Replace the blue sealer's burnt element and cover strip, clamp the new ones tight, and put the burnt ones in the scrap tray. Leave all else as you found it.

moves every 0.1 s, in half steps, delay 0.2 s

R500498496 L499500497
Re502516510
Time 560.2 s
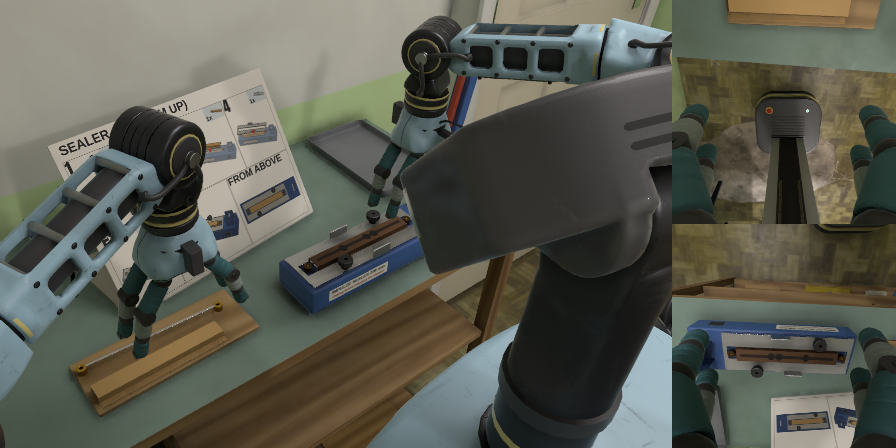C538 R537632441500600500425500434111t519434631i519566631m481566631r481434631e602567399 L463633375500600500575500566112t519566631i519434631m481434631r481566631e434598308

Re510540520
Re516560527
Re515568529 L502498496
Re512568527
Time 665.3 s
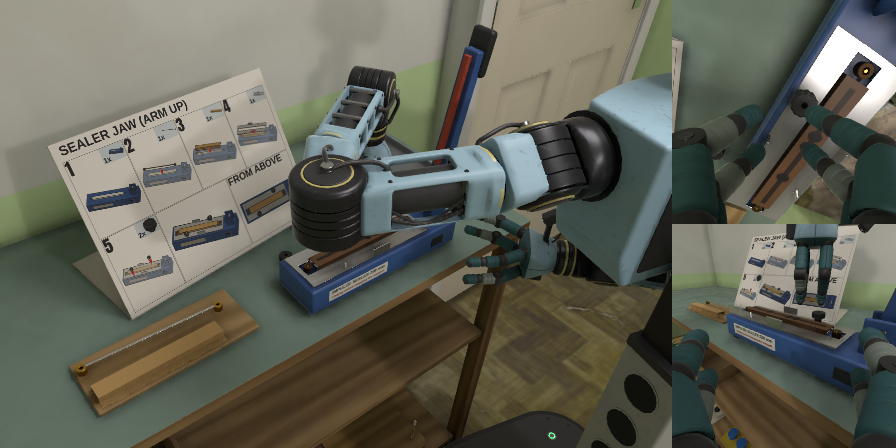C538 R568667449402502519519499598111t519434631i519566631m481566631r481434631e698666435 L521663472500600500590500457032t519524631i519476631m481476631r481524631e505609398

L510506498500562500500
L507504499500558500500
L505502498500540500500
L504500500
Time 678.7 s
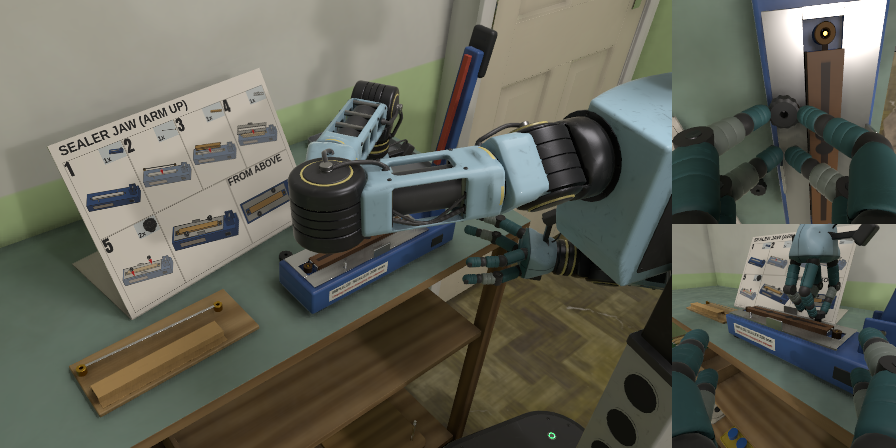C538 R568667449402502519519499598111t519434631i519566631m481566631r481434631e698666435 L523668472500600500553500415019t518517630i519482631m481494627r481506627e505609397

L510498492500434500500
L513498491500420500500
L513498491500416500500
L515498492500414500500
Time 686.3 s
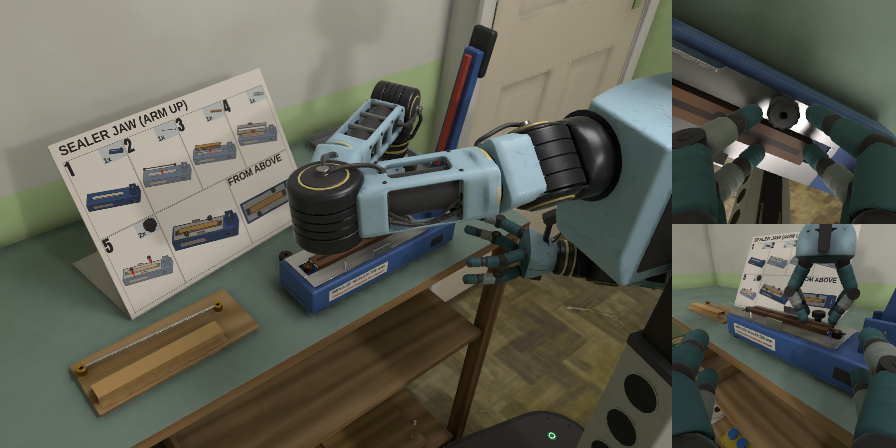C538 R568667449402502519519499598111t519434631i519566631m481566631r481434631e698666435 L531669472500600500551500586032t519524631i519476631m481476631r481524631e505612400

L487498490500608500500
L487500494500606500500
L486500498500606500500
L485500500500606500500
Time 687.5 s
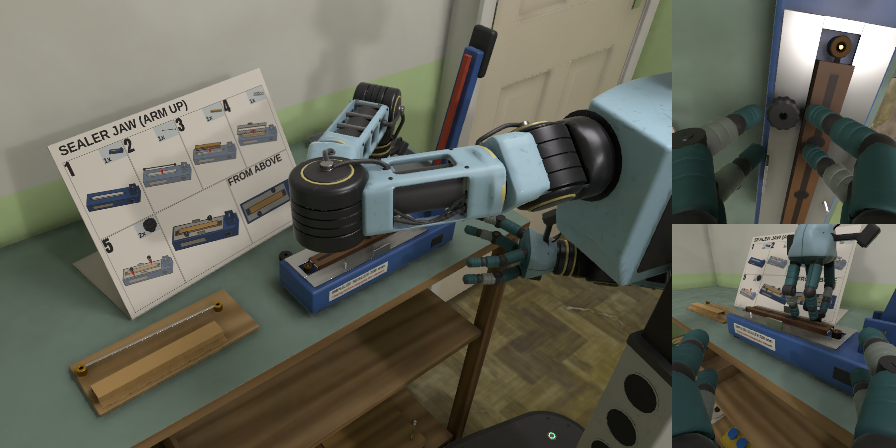C538 R568667449402502519519499598111t519434631i519566631m481566631r481434631e698666435 L523669471500600500566500425032t519524631i519476631m481476631r481524631e505609397

hold
hold
hold
Lt500495500i500504500m500504500r500495500
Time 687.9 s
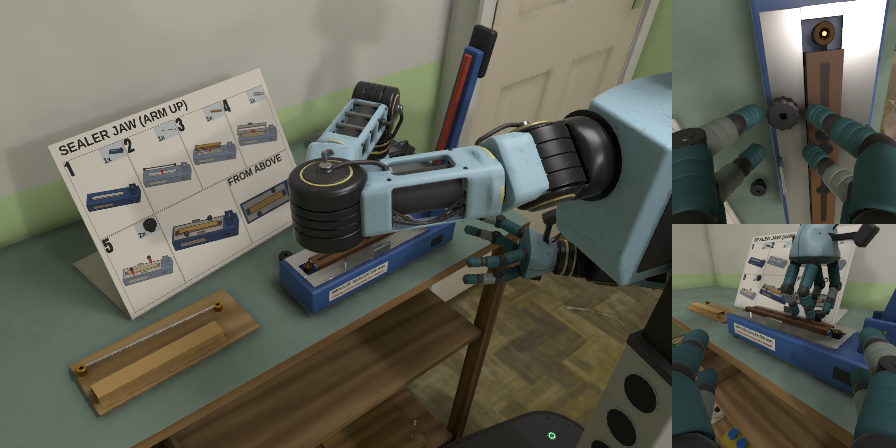C538 R568667449402502519519499598111t519434631i519566631m481566631r481434631e698666435 L523669471500600500552500415032t519524631i519476631m481476631r481524631e505609398

hold
L503498497500484500500t500495500i500504500m500504500r500495500
L504498495500458500500t500495500i500504500m500504500r500495500
L508498493500432500500i500499500m500504500
L511498490500420500500t500497499i500505499m500504499r500495499
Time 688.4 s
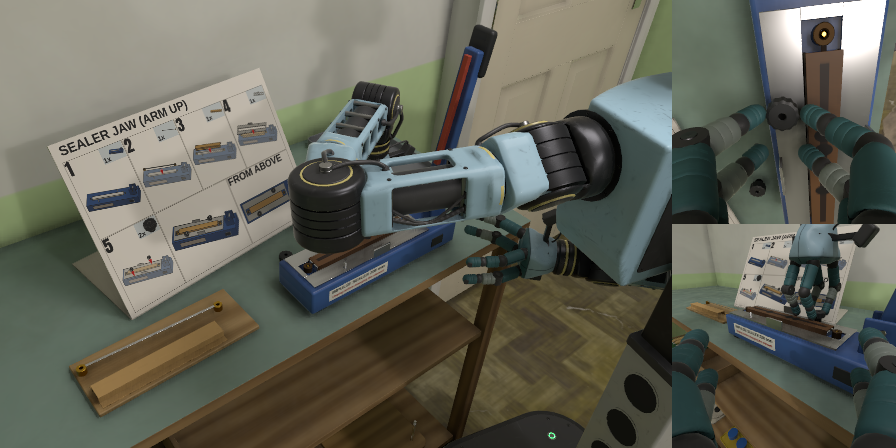C538 R568667449402502519519499598111t519434631i519566631m481566631r481434631e698666435 L523669471500600500554500416025t519520631i519478631m481479631r481520631e505609398

L513500491500416500500t500491496i500514495m500512496r500487495
L514500493500414500500t500486493i500522491m500519491r500480490
L514500493500414500500t500486493i500523490m500519491r500481490
L515498496500414500500t500484494i500524490m500514493r500487493
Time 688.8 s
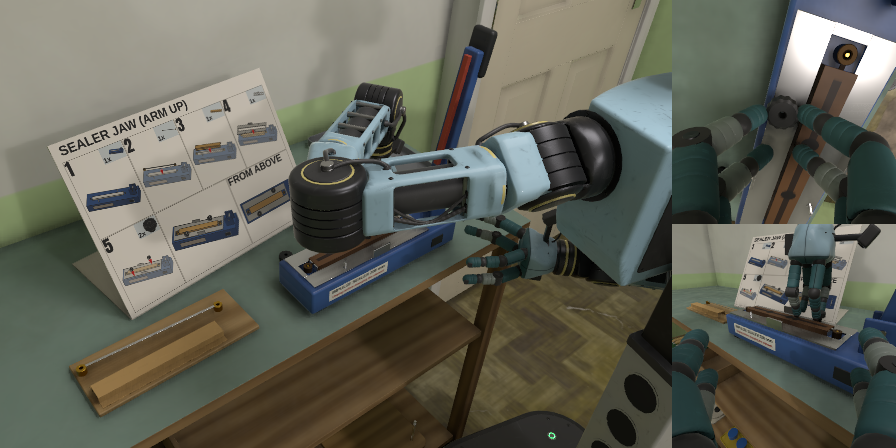C538 R568667449402502519519499598111t519434631i519566631m481566631r481434631e698666435 L525669470500600500584500445020t519517631i519480631m481485630r481513630e505608396

L517498497500414500500m500511495r500489495
L516498499500414500500
L515498500500414500500t500485494
L514498502500414500500
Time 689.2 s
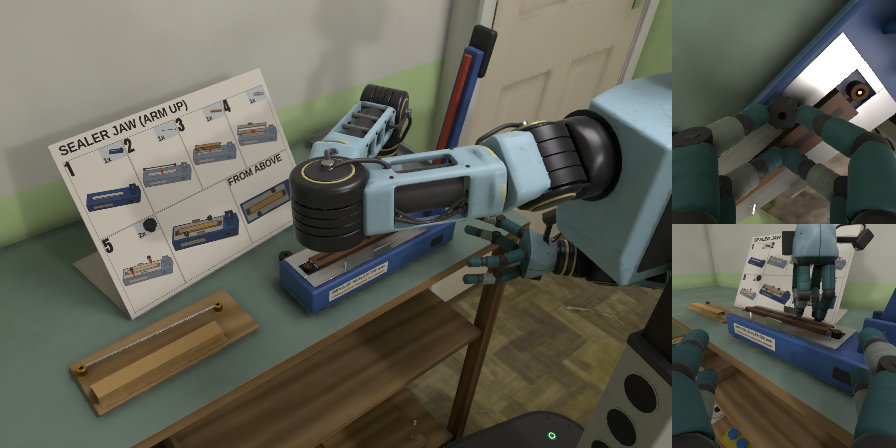C538 R568667450402502519519499598111t519434631i519566631m481566631r481434631e698666435 L527669469500600500600500493018t519516630i519482630m481493626r481505626e506608396

L515498505500414500500t500486495i500522491m500510496r500491496
L515498505500414500500i500521492m500509496r500492496
L513498506500414500500t500487495i500520492
L512498508500414500500t500488496i500519493m500507497r500493497
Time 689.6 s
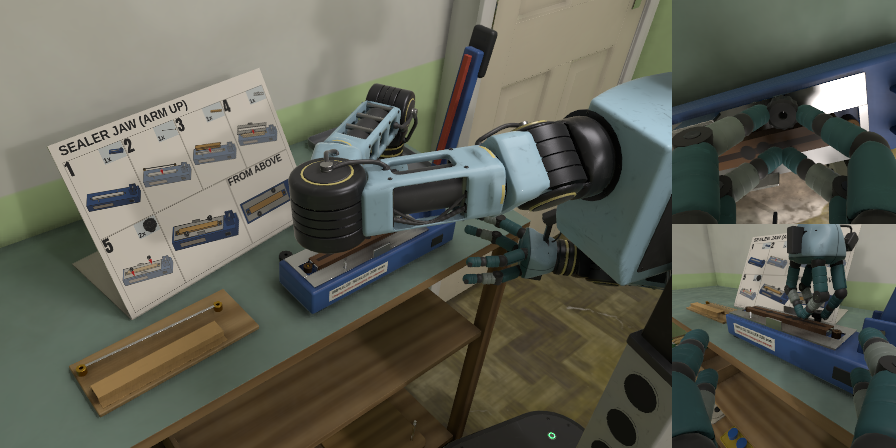C538 R568667450402502519519499598111t519434631i519566631m481566631r481434631e698666435 L529669470500600500591500542018t519516630i519482630m481493627r481505627e505609397

L511498510500414500500t500489496i500517494m500505498r500495498e497510516
Re499502502 L508498510500414500500i500516494m500504498r500496498
L508500512500416500500t500490497i500514495m500503499r500497499
L506500511500416500500t500491497i500513496m500502499r500498499
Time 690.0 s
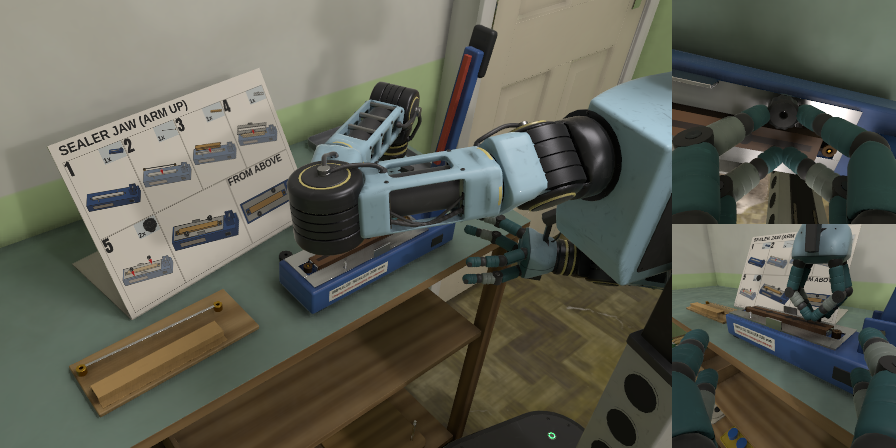C538 R568667450402502519519499598111t519434631i519566631m481566631r481434631e698666435 L531669471500600500559500581018t519517631i519482631m481493627r481505627e505612399

L506500511500414500500t500492497i500512496m500501499r500499499
L503498512500414500500i500511497r500500499
L502500514500414500500t500492498i500510497m500501500r500501500
L500498513500414500500t500490497i500513496m500503499r500498499
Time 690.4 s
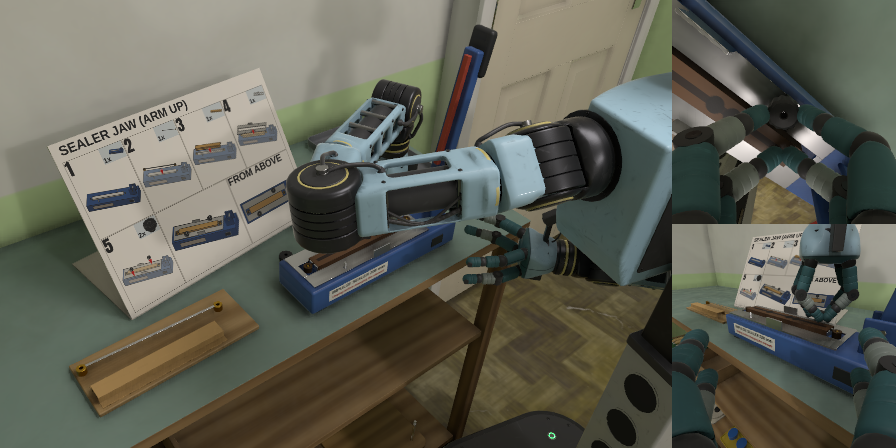C538 R568667450402502519519499598111t519434631i519566631m481566631r481434631e698666435 L532669474500600500513500599019t519517631i519482631m481492628r481506627e505613402

L499498513500414500500t500488496i500516494m500505498r500494498
L497498512500414500500t500489496i500515494r500495498
L497498512500414500500t500490497i500514495m500503499r500497499
L496498509500414500500t500492498i500512496m500501500r500499500
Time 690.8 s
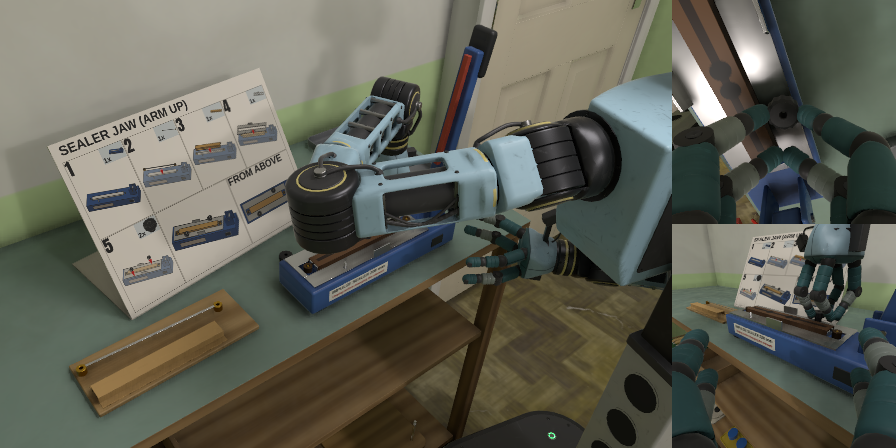C538 R568667449402502519519499598111t519434631i519566631m481566631r481434631e698666435 L531669476500600500463500593019t519517631i519482631m481493627r481506627e505615404

L494498508500414500500i500511496m500500499r500501500
L492500507500414500500t500493498i500509497m500499500r500501500
L491500505500414500500t500494498i500507498m500498501r500502501
L492500503500414500500m500497501r500503501
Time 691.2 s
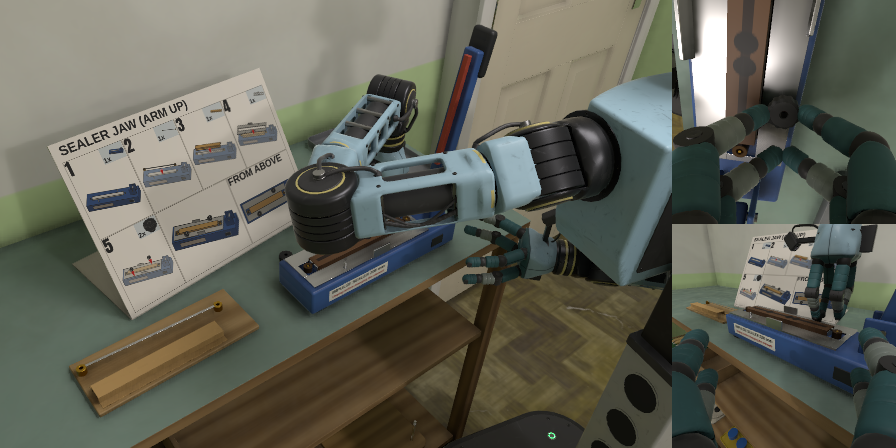C538 R568667449402502519519499598111t519434631i519566631m481566631r481434631e698666435 L530669478500600500422500563019t519517631i519482631m481492628r481506628e505617406

L490500502500414500500r500502501
L491500500500414500500
L490500498500414500500t500492497i500509497m500502499r500498499
L490500498500414500500t500490496i500511496m500505498r500496498
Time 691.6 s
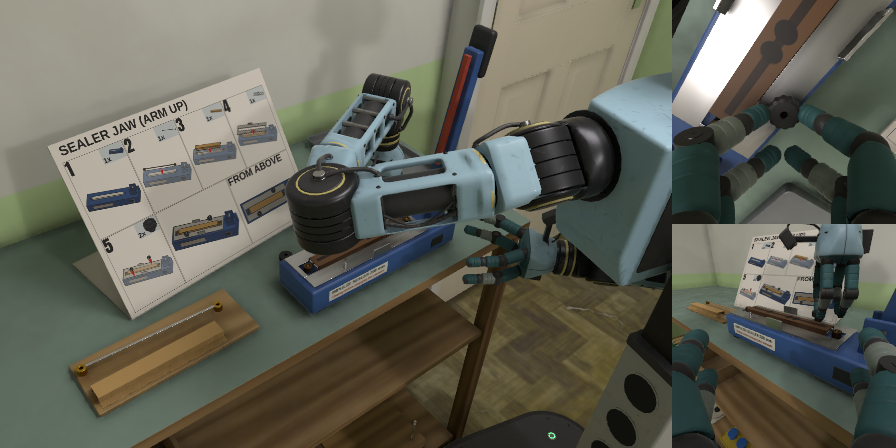C538 R568667450402502519519499598111t519434631i519566631m481566631r481434631e698666435 L528669479500600500402500517020t519518631i519482631m481490628r481508628e505617406

L491498496500416500500t500489496i500512495m500506498r500495498
L492498494500416500500t500488496i500515495m500506498r500494498
L491498491500414500500t500487495i500516493m500507497r500493497
L492498490500414500500t500488496i500516494m500506497r500494497
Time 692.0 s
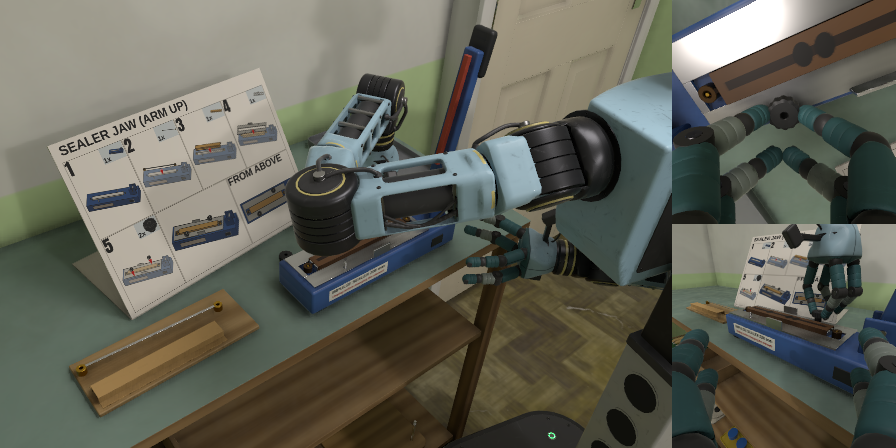C538 R568667450402502519519499598111t519434631i519566631m481566631r481434631e698666435 L525669479500600500405500468019t518517631i519482631m481492627r481506627e505617405

L495498491500428500500i500515494m500505498r500495498
L498498495500456500500t500489496m500504498r500496498
Li499514495
Lt500490497i499514495m500503499r500497499
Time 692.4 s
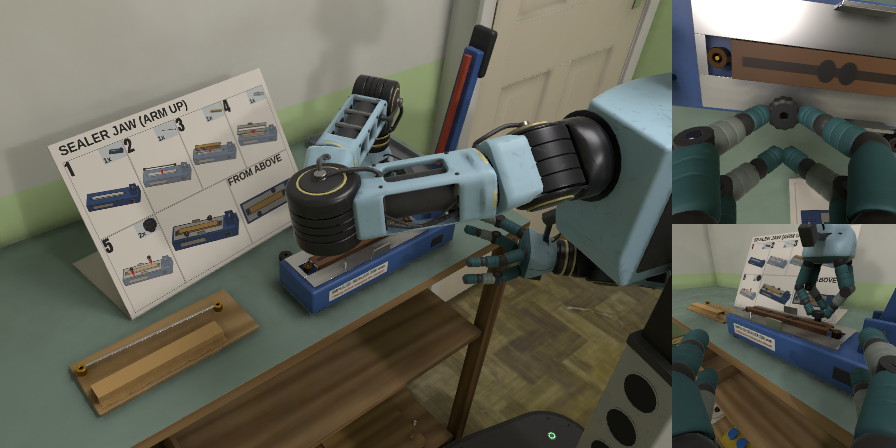C538 R568667450402502519519499598111t519434631i519566631m481566631r481434631e698666435 L523669477500600500431500427019t518517631i519482631m481493627r481505627e505615403

Li499513495
Li499513495
Lt500492498i499510497m500502499r500498499
Lt500497499i500503499m500501499r500499499
Lt500501500i500499500m500499500r500501500
Lt500503500i500497500m500497500r500503500
Lt500505500i500495500m500495501r500505501
Lt500507500i500493500m500489502r500513502
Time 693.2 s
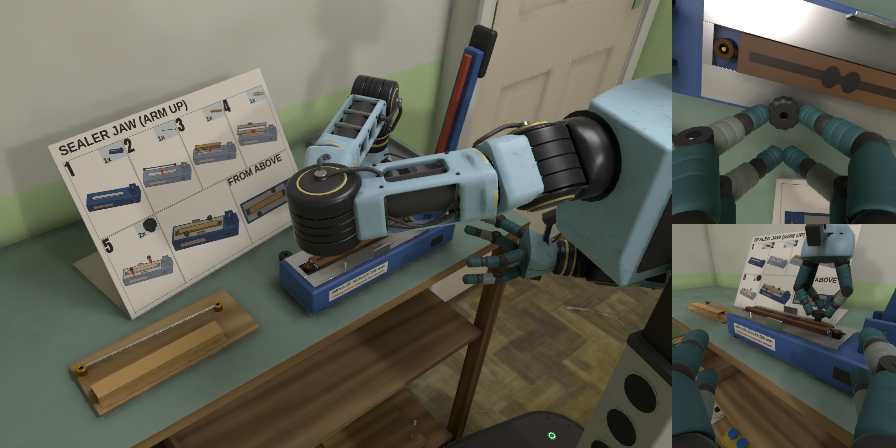C538 R568667449402502519519499598111t519434631i519566631m481566631r481434631e698666435 L523669477500600500438500422021t518518631i519481631m481492628r481506627e505615403

Lt500504500i500497500m500488503r500513503
Lm500490502r500512502
L503500499500506500500m500493502
L505500503500534500500m500496501r500504501
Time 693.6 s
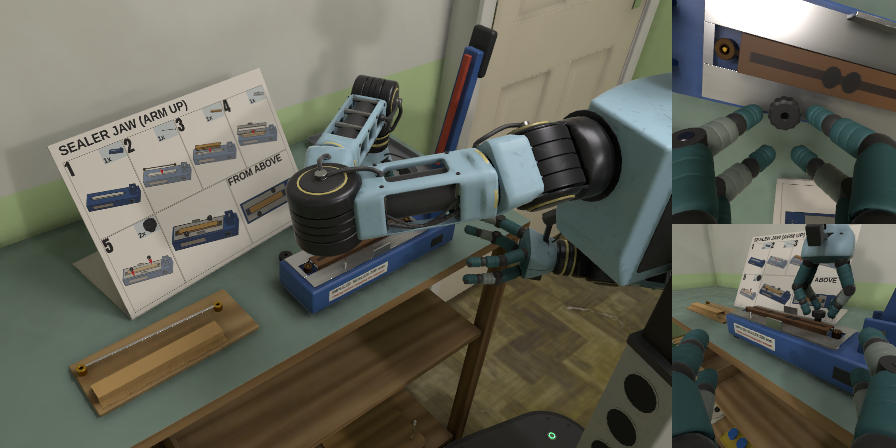C538 R568667449402502519519499598111t519434631i519566631m481566631r481434631e698666435 L523669477500600500438500422033t518525631i519476631m481483629r481516629e505615403

L510498507500568500500r500503501
L514498509500594500500
L517498510500604500500
L519498507500606500500
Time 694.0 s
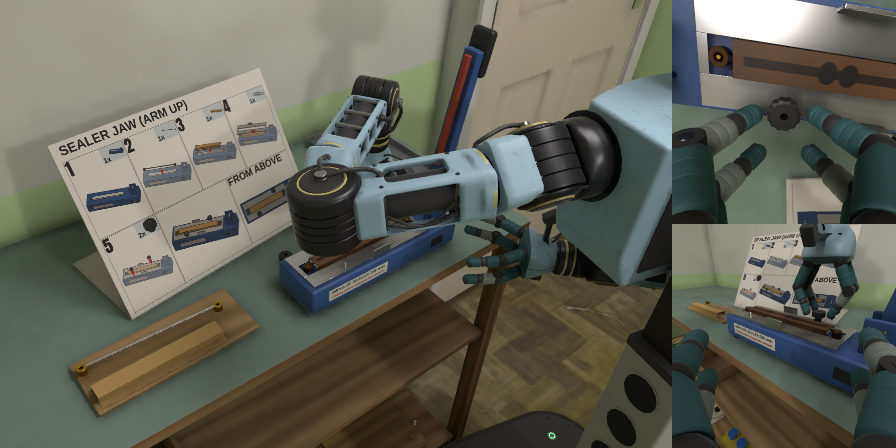C538 R568667449402502519519499598111t519434631i519566631m481566631r481434631e698666435 L524669477500600500426500433033t518525631i519476631m481477631r481523631e505616404

L521498503502606501500
L520498500502608501500
L521498499500608500500
L520498496500608500500
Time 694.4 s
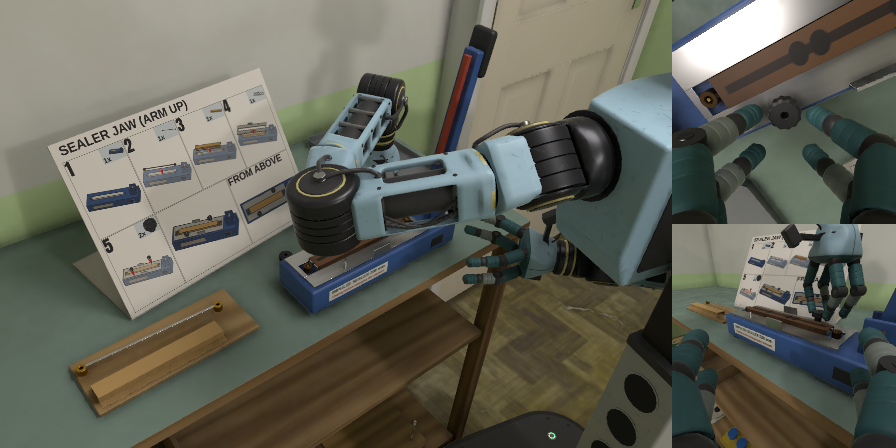C538 R568667450402502519519499598111t519434631i519566631m481566631r481434631e698666435 L526669479500600500401500489033t518525631i519476631m481477631r481524631e505617406

L519498493500606500500
L516498490500606500500
L515500487500606500500
L511500485500606500500
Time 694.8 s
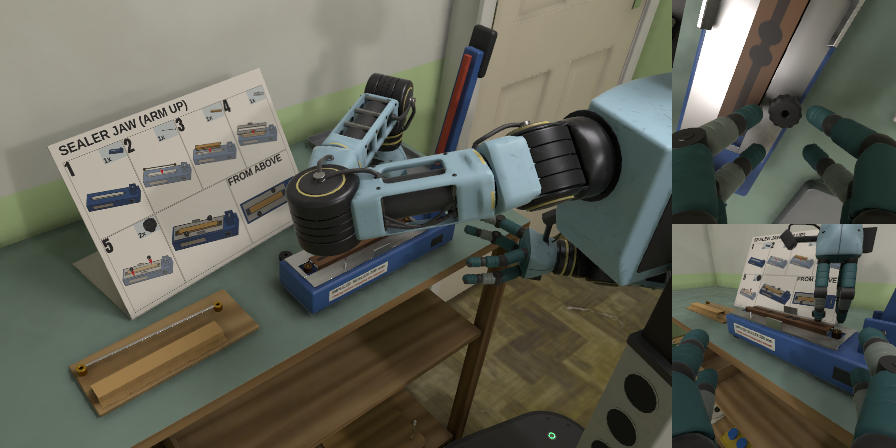C538 R568667450402502519519499598111t519434631i519566631m481566631r481434631e698666435 L530668478500600500413500550033t518525631i519476631m481477631r481524631e505618406

L510500483502608501500
L507500481502608501500
L507498481500608500500
L502498481500606500500
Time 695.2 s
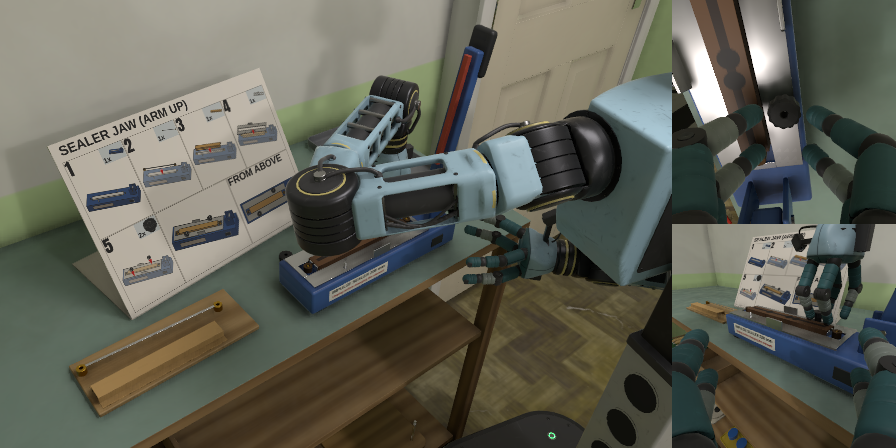C538 R568667450402502519519499598111t519434631i519566631m481566631r481434631e698666435 L531669476500600500459500591033t518525631i519476631m481477631r481524631e505616405

L499498482500606500500
L497498483500606500500
L495498487500606500500
L492498488500606500500
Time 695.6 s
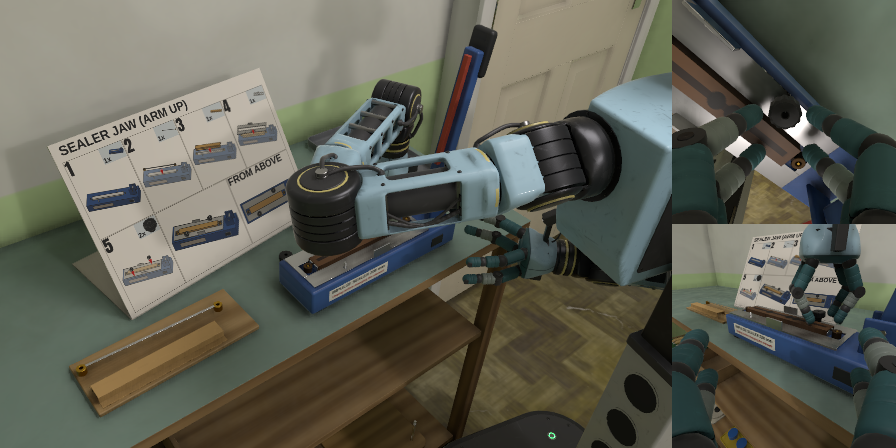C538 R568667449402502519519499598111t519434631i519566631m481566631r481434631e698666435 L532669473500600500521500598033t518525631i519476631m481477631r481524631e505613401

L490500489500608500500
L488500488500608500500
L487500490500608500500
L486498491500606500500
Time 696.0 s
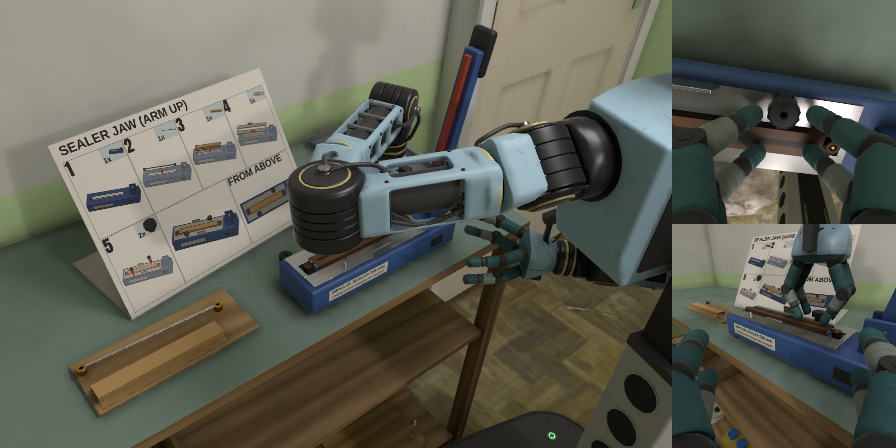C538 R568667449402502519519499598111t519434631i519566631m481566631r481434631e698666435 L530669471500600500575500566033t518525631i519476631m481477631r481524631e505611399

L485498495502606501500
L485498500502606501500
L483498503500608500500
L484498506500608500500
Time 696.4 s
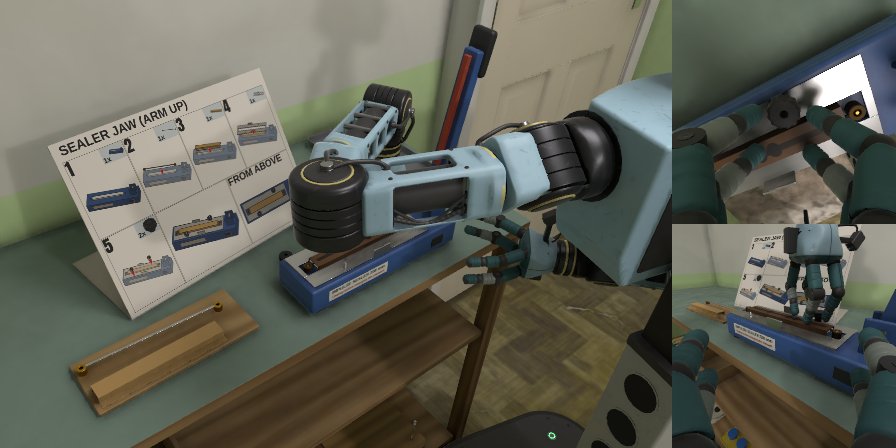C538 R568667449402502519519499598111t519434631i519566631m481566631r481434631e698666435 L527669469500600500600500509033t518525631i519476631m481477631r481524631e505608396

L486500507500608500500
L490500508500606500500
L491500509499600502500
L496498509499572502500
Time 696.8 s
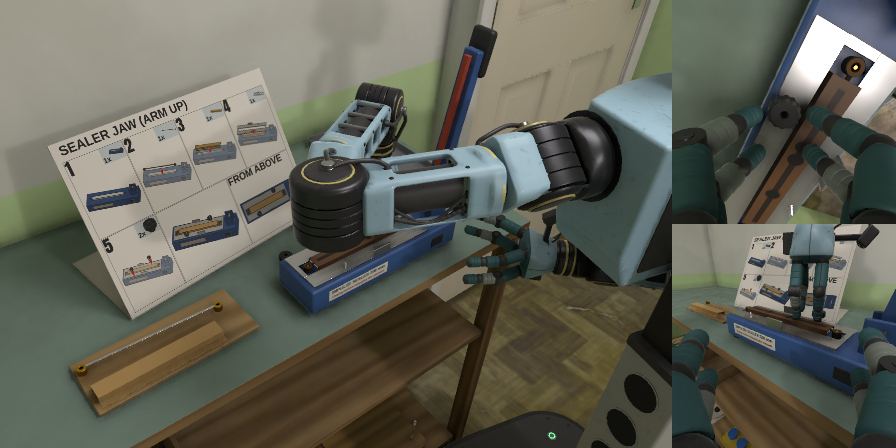C538 R568667449402502519519499598111t519434631i519566631m481566631r481434631e698666435 L524669470501600500586499448033t518525631i519476631m481477631r481524631e505608396

hold
L501498503502514501500
hold
hold
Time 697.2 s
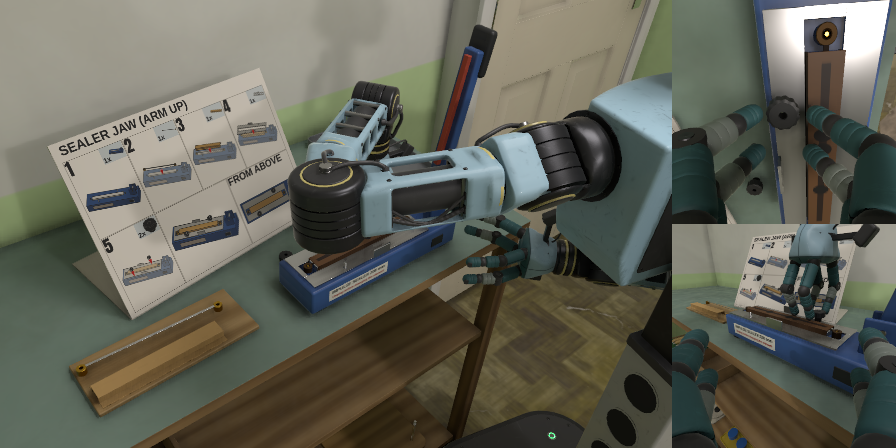C538 R568667449402502519519499598111t519434631i519566631m481566631r481434631e698666435 L523669471500600499554500416033t518525631i519476631m481477631r481524631e505610398

hold
Lt501495500i500505500m500505500r500495500
hold
Lt500495500m500505500r500495500
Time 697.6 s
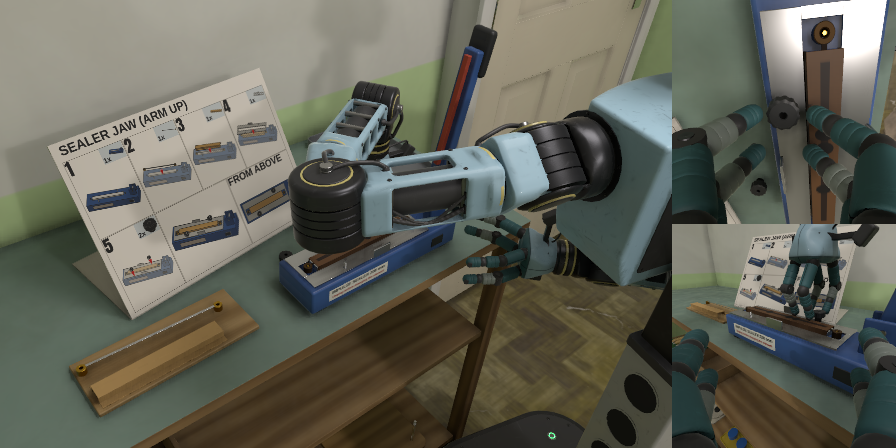C538 R568667449402502519519499598111t519434631i519566631m481566631r481434631e698666435 L523669471500600500552500415032t518525631i519476631m481477631r481524631e505609397

Lt500495500i500505500m500505500r500495500
Lt500498499i500504499m500503499r500496499
Lt500492497i500513496m500511496r500488496
Lt500487494i500521491m500519491r500481491
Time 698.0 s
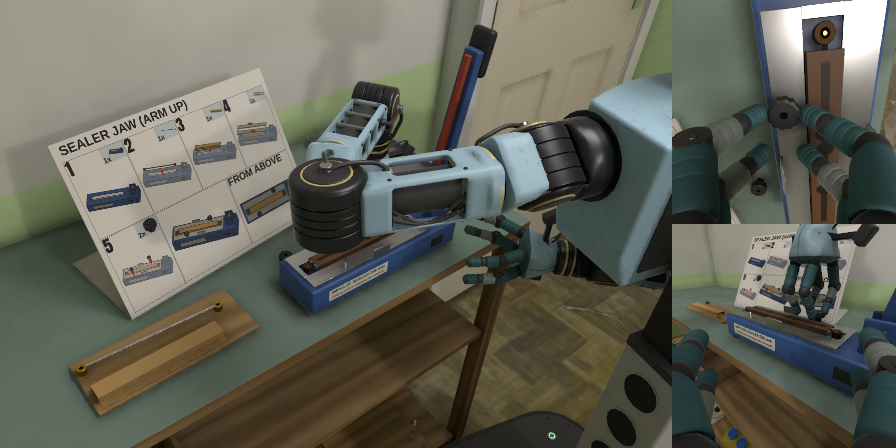C538 R568667449402502519519499598111t519434631i519566631m481566631r481434631e698666435 L523669471500600500552500415023t519519631i519480631m481483631r481518631e505609397

Lt500485494i500524490m500520491r500480491
L504498495500484500500t500484494i500525489m500515493r500485493
L506498492500458500500m500511495r500489495
L510498489500434500500
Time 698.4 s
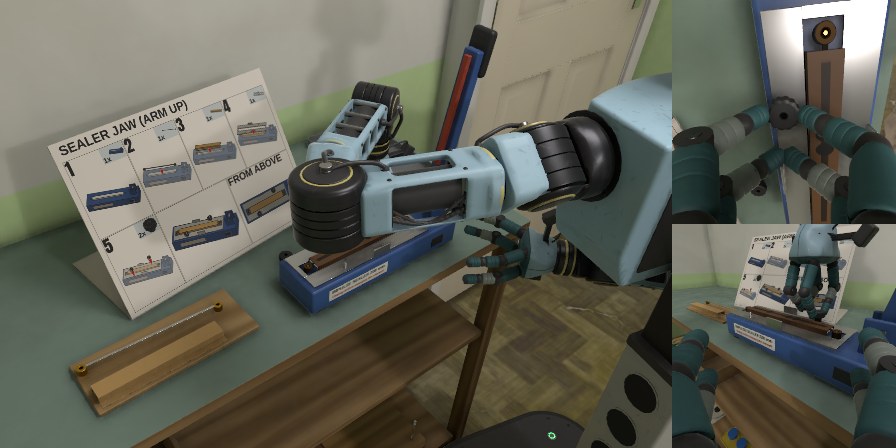C538 R568667450402502519519499598111t519434631i519566631m481566631r481434631e698666435 L523669471500600500553500415019t519517630i519482631m481494626r481506626e505609397

L511498490500420500500
L513498491500416500500
L513496491500414500500
L514496493500414500500
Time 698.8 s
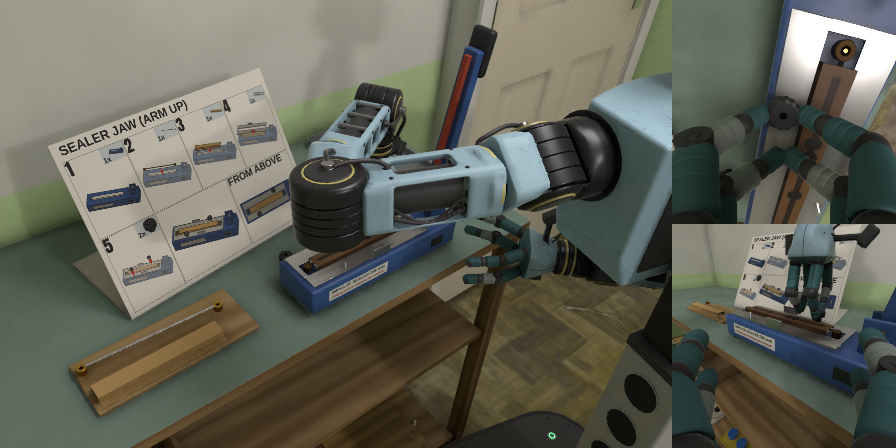C538 R568667450402502519519499598111t519434631i519566631m481566631r481434631e698666435 L524669470500600500580500440019t519517630i519482631m481494627r481506627e505608396

L515498496500414500500
L515498496500414500500
L514498498500414500500
L515498500500414500500
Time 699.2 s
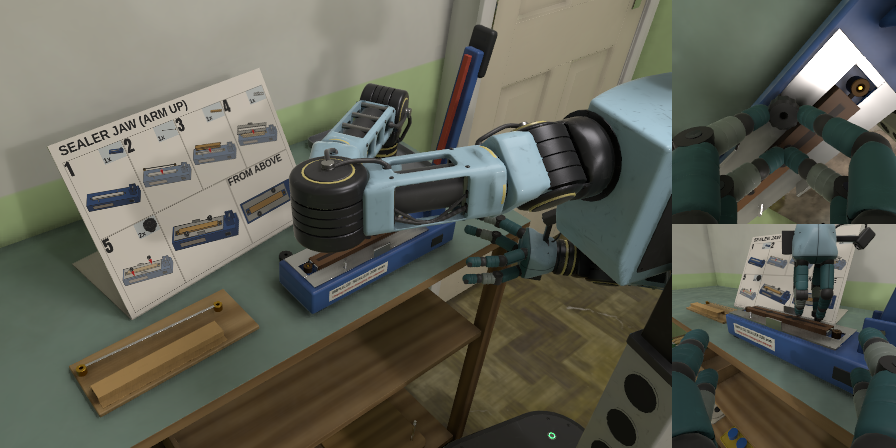C538 R568667450402502519519499598111t519434631i519566631m481566631r481434631e698666435 L526669469500600500599500487019t519517630i519482631m481494627r481506627e506608396

L514498502501414498500
L516498503501414498500
L515498505500414500500t500486495i500522490m500510495r500490495
L515498507500414500500
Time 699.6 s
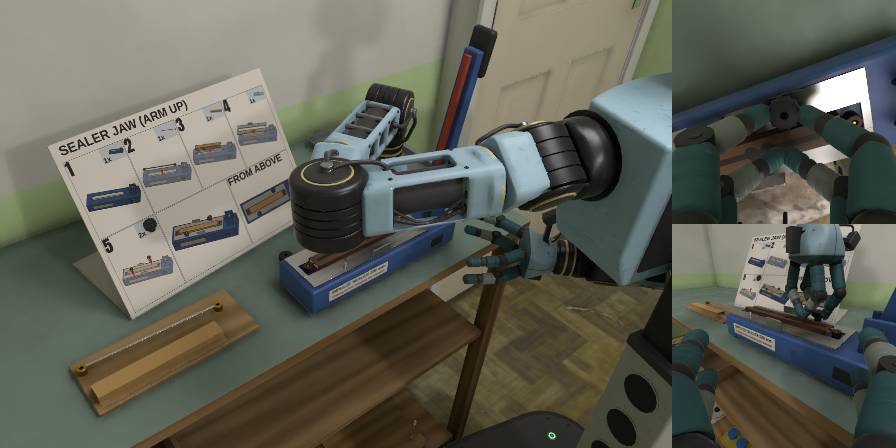C538 R568667450402502519519499598111t519434631i519566631m481566631r481434631e698666435 L529669470500600500593500536018t519517630i519483631m481494627r481506627e505609397

L512498508500414500500e498508514
L511498510500414500500
L509498509500414500500i500521491m500509496r500491496
L508498510500414500500t500486495
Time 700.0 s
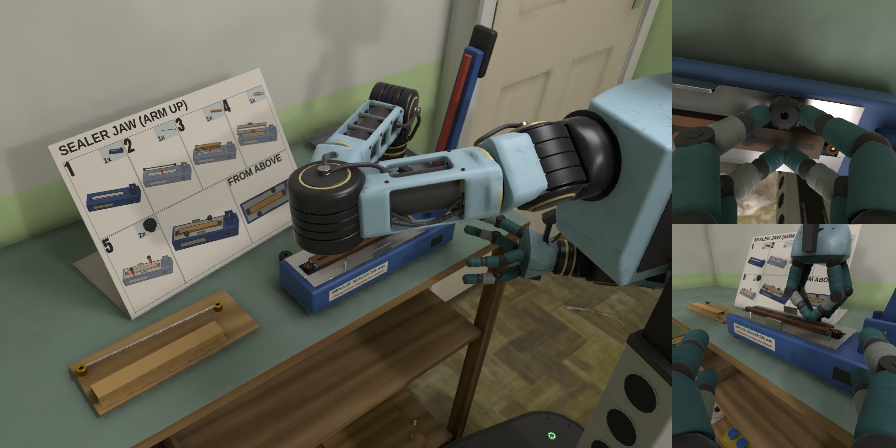C538 R568667450402502519519499598111t519434631i519566631m481566631r481434631e698666435 L531669471500600500564500577019t519518630i519483631m481494627r481506627e505611399

L508500512500414500500m500508496
L506500511500414500500t500487495i500520491r500492496
L503498512500414500500
L501498512500416500500i500519492m500507496r500493496
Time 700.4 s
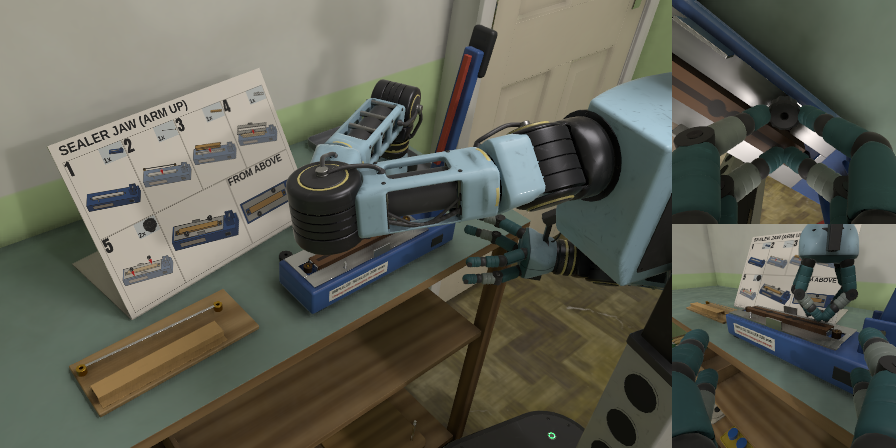C538 R568667450402502519519499598111t519434631i519566631m481566631r481434631e698666435 L532669473500600500518500598019t518517631i519483631m481494627r481506627e505613401

L501498512500416500500
L499498513500414500500
L497498512499414502500
L495498511499414502500t500486495i500521491m500509496r500491496
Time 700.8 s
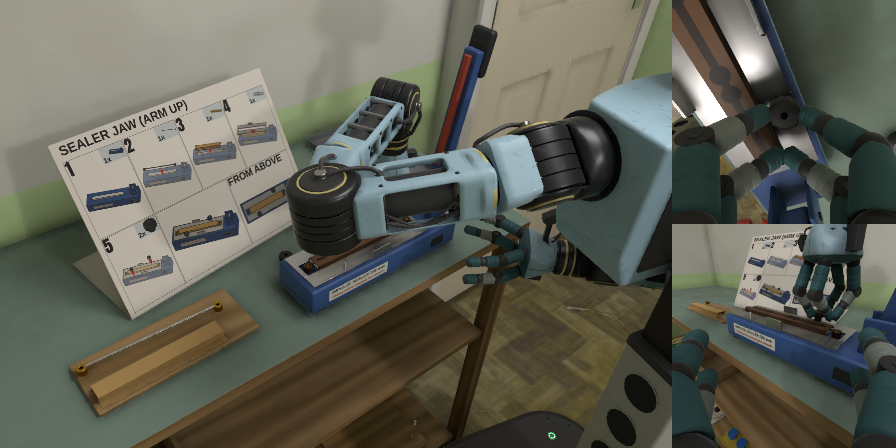C538 R568667450402502519519499598111t519434631i519566631m481566631r481434631e698666435 L531669476501600500463500593019t518518631i519483630m481494627r481506627e505616404

L493498510500414500500
L493498510500414500500
L492498507500414500500
L490498507500414500500
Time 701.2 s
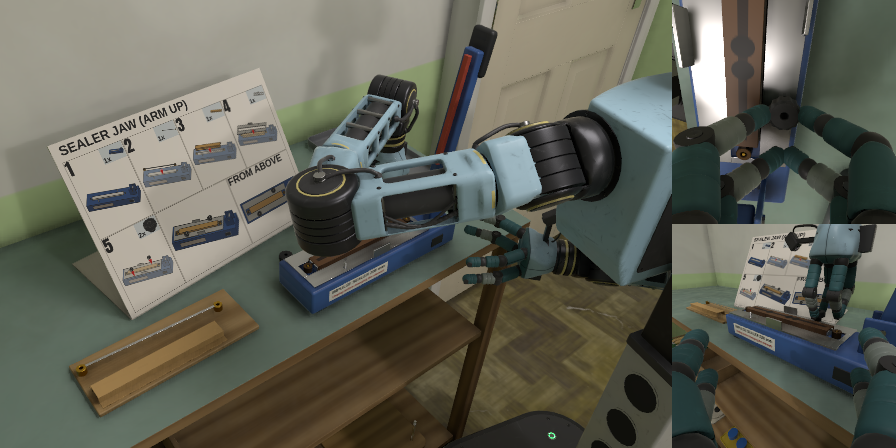C538 R568667450402502519519499598111t519434631i519566631m481566631r481434631e698666435 L530669478500600500426500568018t518517630i519483631m481494627r481506627e505617406

L490498507500414500500t501487495i500520492m500508496r500492496
L489498504500414500500
L488498501499416502500e499490497
Re498500499 L489498499499414502500i500519492m500507496r500493496
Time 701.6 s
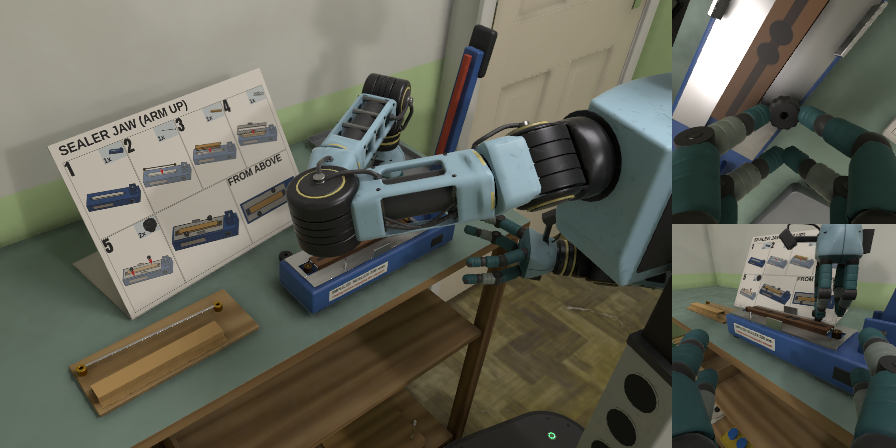C538 R568667449402502519519499598111t519434631i519566631m481566631r481434631e698666435 L528669479500600500403500523019t519518630i519483631m481494627r481506627e505618406

L488498497500414500500t500488496
L489498495500414500500m500507497
L489496495500416500500
L492496494500416500500
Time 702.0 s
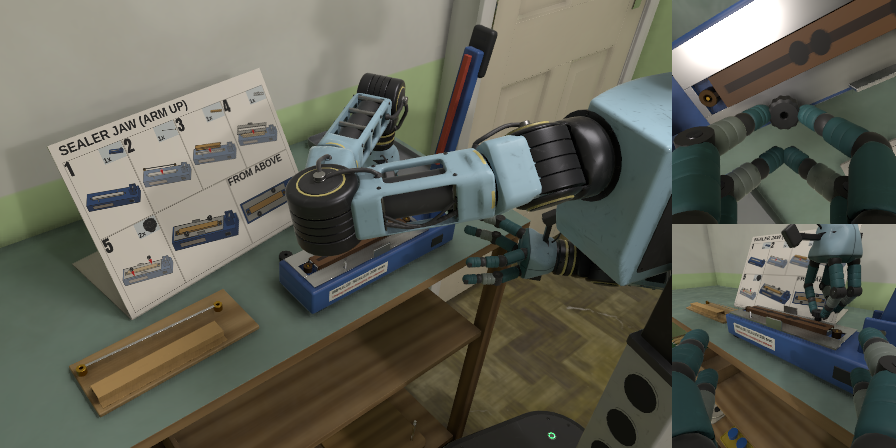C538 R568667450402502519519499598111t519434631i519566631m481566631r481434631e698666435 L526669479500600500404500473019t519517630i519483631m481494627r481506627e505617406

L491496491500414500500
L493496492500428500500
L497496497499456502500
L501496498
